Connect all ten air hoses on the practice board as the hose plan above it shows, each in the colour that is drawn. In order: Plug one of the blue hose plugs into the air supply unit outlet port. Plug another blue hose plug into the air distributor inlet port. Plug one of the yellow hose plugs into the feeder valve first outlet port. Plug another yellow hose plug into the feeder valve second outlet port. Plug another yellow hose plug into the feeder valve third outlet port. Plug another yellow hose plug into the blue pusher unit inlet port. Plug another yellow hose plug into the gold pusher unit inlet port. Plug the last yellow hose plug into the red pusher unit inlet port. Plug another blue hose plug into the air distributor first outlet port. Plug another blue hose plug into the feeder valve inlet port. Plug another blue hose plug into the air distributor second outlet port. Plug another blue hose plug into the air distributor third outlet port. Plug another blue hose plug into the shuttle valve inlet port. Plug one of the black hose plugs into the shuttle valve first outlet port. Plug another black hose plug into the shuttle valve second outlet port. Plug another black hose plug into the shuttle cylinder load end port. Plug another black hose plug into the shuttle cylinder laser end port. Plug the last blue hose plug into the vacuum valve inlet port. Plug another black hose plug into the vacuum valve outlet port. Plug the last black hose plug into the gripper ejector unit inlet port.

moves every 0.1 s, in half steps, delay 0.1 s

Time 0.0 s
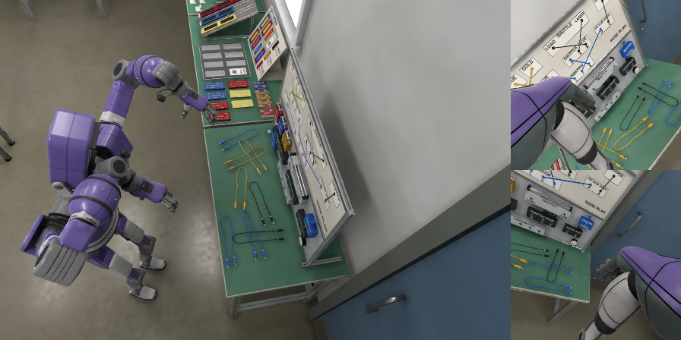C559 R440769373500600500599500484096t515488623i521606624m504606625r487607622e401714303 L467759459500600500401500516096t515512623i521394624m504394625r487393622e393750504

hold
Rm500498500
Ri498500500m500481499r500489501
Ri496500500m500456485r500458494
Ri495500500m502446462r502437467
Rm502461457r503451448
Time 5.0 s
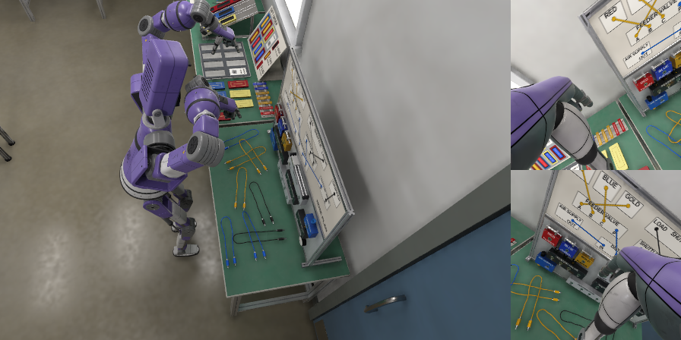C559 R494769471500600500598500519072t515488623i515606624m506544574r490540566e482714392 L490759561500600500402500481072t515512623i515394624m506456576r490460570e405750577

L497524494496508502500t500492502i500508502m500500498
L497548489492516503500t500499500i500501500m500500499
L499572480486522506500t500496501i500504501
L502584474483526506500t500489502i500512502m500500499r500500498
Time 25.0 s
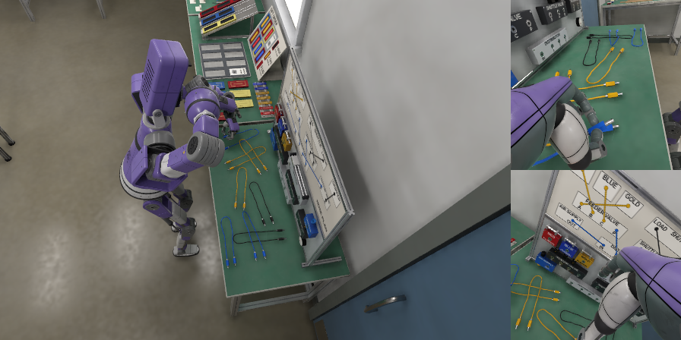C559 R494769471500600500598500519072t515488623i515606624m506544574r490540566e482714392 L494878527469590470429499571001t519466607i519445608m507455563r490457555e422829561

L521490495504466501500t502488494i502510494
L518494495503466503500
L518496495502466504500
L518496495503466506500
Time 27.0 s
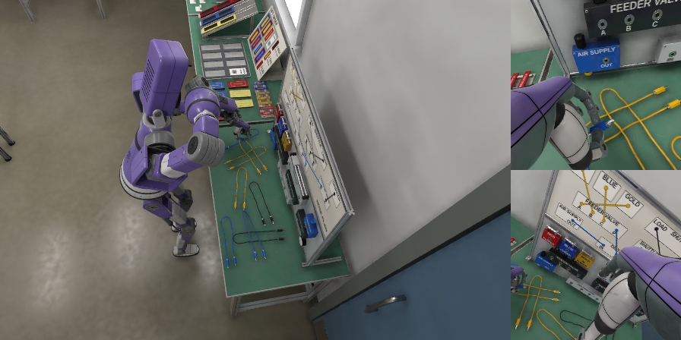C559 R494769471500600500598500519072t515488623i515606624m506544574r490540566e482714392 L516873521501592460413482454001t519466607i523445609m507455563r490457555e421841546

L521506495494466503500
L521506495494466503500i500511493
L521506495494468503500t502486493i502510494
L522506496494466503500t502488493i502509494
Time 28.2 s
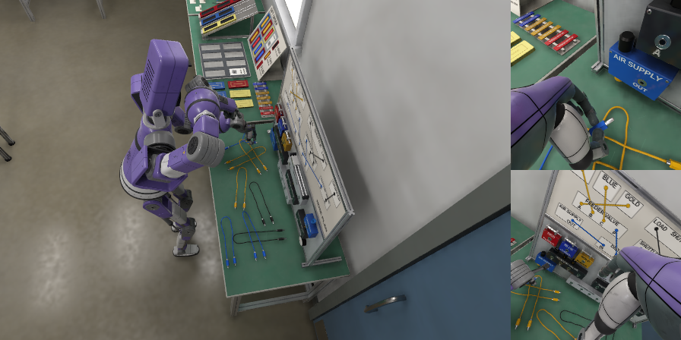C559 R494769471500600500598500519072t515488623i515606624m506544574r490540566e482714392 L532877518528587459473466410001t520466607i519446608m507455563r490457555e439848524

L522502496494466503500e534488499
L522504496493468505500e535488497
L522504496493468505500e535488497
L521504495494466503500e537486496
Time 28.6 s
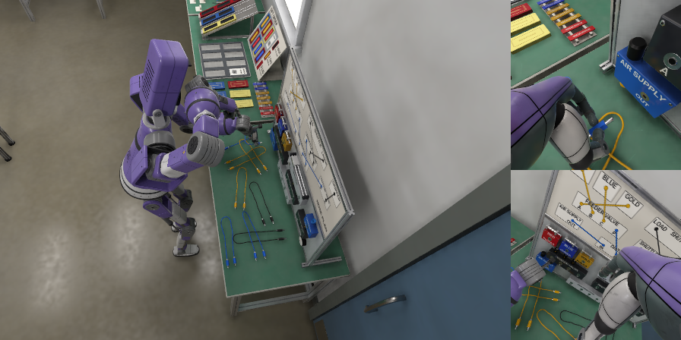C559 R494769471500600500598500519072t515488623i515606624m506544574r490540566e482714392 L537878518534586462495461408001t521466607i519446608m507455563r490457555e445846523

L522504493494468503500e535486494
L517504496496476502500e527488497
L510504498499486501500
L506500500499494501500
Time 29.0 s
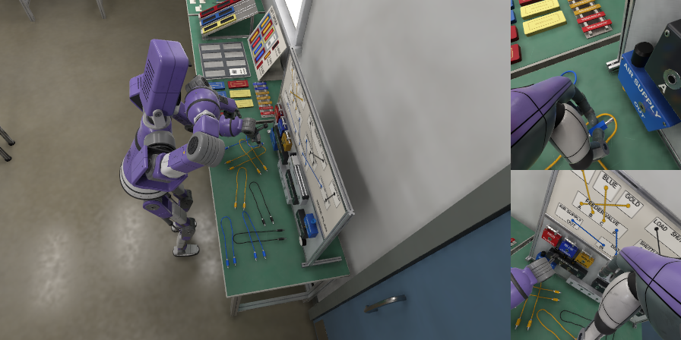C559 R494769471500600500598500519072t515488623i515606624m506544574r490540566e482714392 L541879517541585467516458410001t521466607i519446608m507455563r490457555e453843522

hold
hold
L506500503e508494512
L514502505499502501500
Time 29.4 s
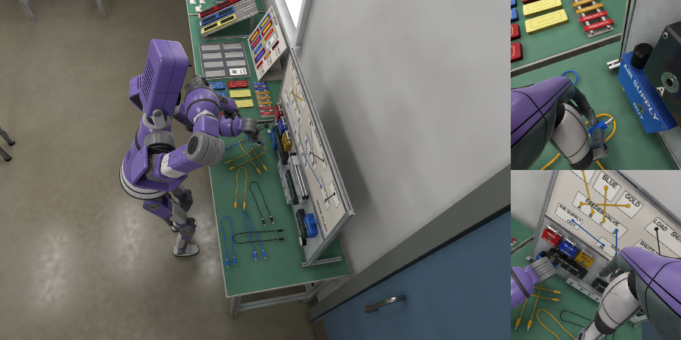C559 R494769471500600500598500519072t515488623i515606624m506544574r490540566e482714392 L542879517540585467516458411001t521466607i519446608m507455563r490457555e454842523

L523502508500504503500e523480519
L527504509500504503500
L529504510500504506500t500486492
L527506506500506506500t500487493e529480507
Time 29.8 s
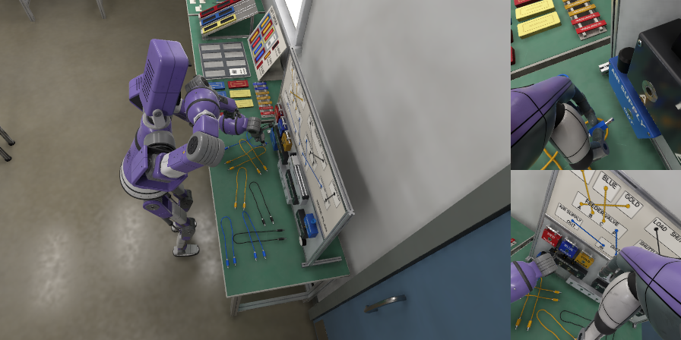C559 R494769471500600500598500519072t515488623i515606624m506544574r490540566e482714392 L547880519537587466515458410001t520466607i519446608m507455563r490457555e460838525

L520504505i502509495
L512504505499502501500e513486512
Li500510494
hold
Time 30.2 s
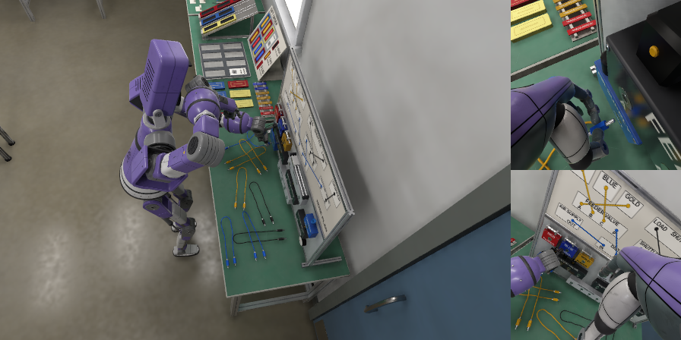C559 R494769471500600500598500519072t515488623i515606624m506544574r490540566e482714392 L551880519535587465514458410001t520466607i523446609m507455563r490457555e463835527

hold
hold
hold
L501498499
L503498497
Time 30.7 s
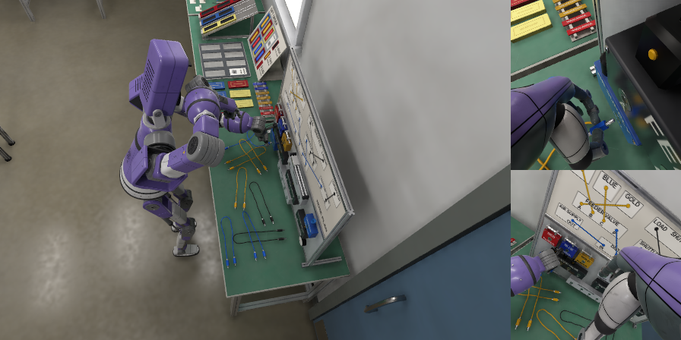C559 R494769471500600500598500519072t515488623i515606624m506544574r490540566e482714392 L550881519535587465514458410001t520466607i522445608m507455563r490457555e463835527

L504498498
L504498498
hold
L503500500
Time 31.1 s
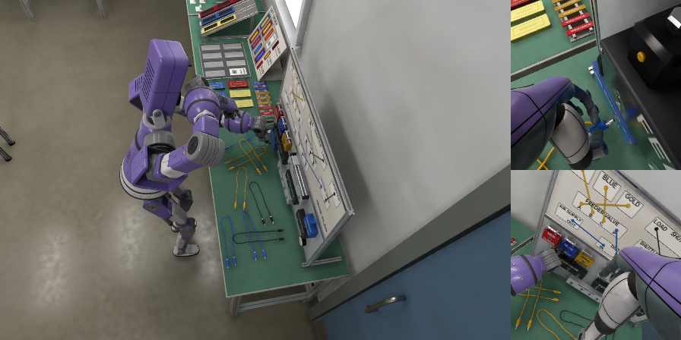C559 R494769471500600500598500519072t515488623i515606624m506544574r490540566e482714392 L551880519535587465514458410001t520466607i522445608m507455563r490457555e464835527

hold
L503500500
L503500500
L504500501
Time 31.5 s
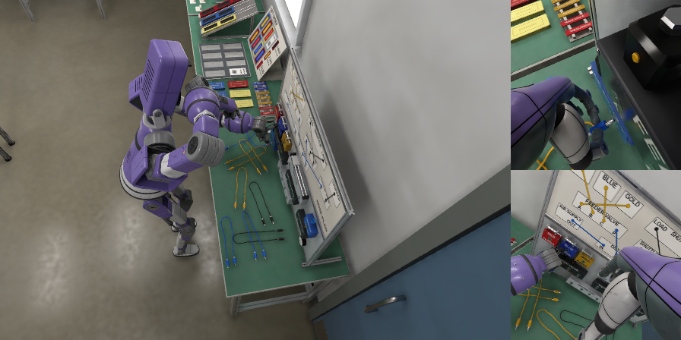C559 R494769471500600500598500519072t515488623i515606624m506544574r490540566e482714392 L552880519535587465514458410001t520466607i522445608m507455563r490457555e464834526

L504502501
L500500500t502486492i499512492
Lt503484490i500514490
hold
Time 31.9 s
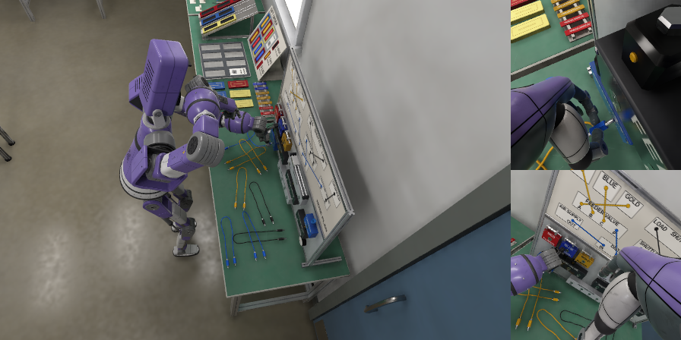C559 R494769471500600500598500519072t515488623i515606624m506544574r490540566e482714392 L552880519535587465513458410001t519466607i520445608m507455563r490457555e465834526

Li502512492
hold
hold
L501500501t501485492i502511494
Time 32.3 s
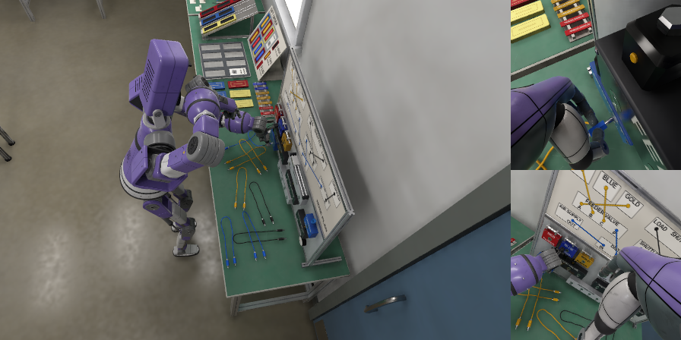C559 R494769471500600500598500519072t515488623i515606624m506544574r490540566e482714392 L552880519535587465514458410001t520466607i519445608m507455563r490457555e465834526

Lt502487493i502509495
L504500501
L507500501t502486492i501512492
Lt501488493i500510494
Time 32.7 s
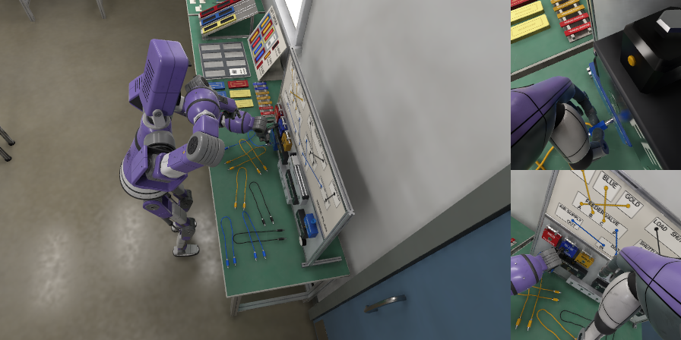C559 R494769471500600500598500519072t515488623i515606624m506544574r490540566e482714392 L552880519535587465514458410001t520466607i520445608m507455563r490457555e465834526

Lt502485491i502512492
Lt502483489i503513491
Lt503481488i504515490
Lt503479486i504517488
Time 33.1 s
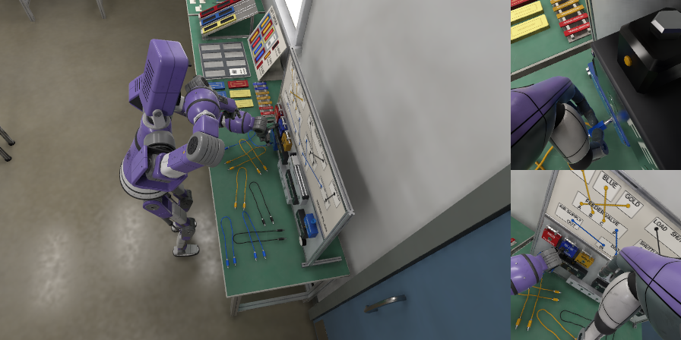C559 R494769471500600500598500519072t515488623i515606624m506544574r490540566e482714392 L553880519535587465513458410001t520466607i519445608m507455563r490457555e465834526

Lt503477484i505519486
Lt503476483i505520485
hold
hold
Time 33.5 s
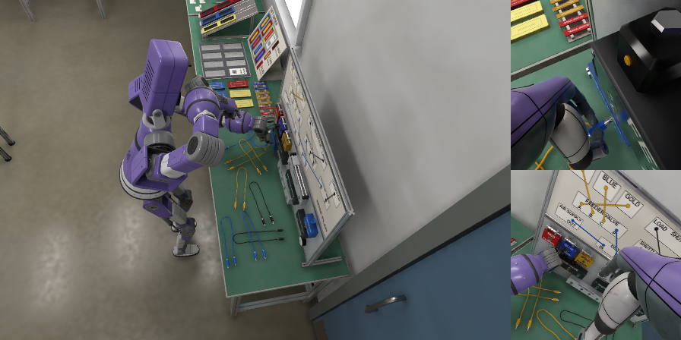C559 R494769471500600500598500519072t515488623i515606624m506544574r490540566e482714392 L553880519535587465513458410001t520466607i519445608m507455563r490457555e465834526

L501500501t502480487i504516489
L503500500501498499500t502483489i503514491
Lt501485491i502512493
L501498501500498497500t501486492i502510494
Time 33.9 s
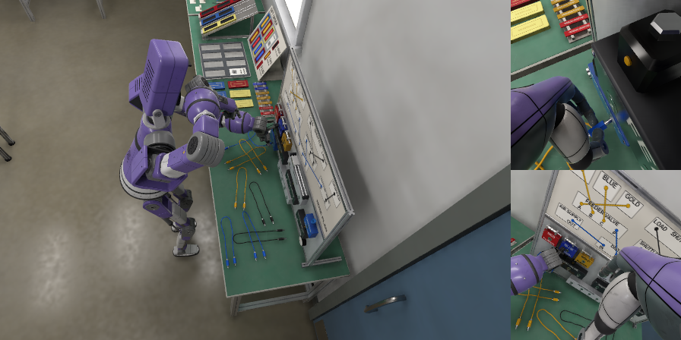C559 R494769471500600500598500519072t515488623i515606624m506544574r490540566e482714392 L553880519536587465514459410000t520466607i519445608m507455563r490457555e465834526

L503496503t500488493
L504496501501500496500
Lt501490494i499510493
hold
